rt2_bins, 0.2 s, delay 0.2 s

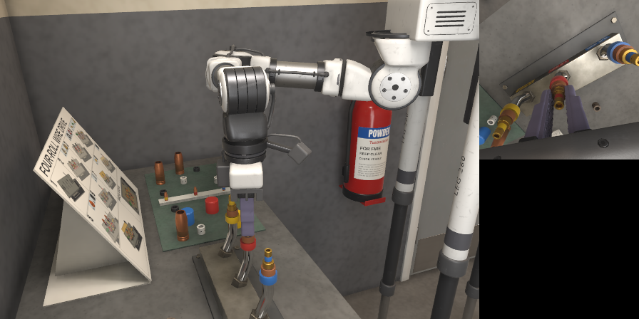R 557 322 152, 0 0 -100, -4 100 0, 16. Base. Camera 534 868 494, 5 -92 -38, -100 -5 -3

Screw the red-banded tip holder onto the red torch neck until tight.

0 128 128 128 128 128 44 233 128 128 128
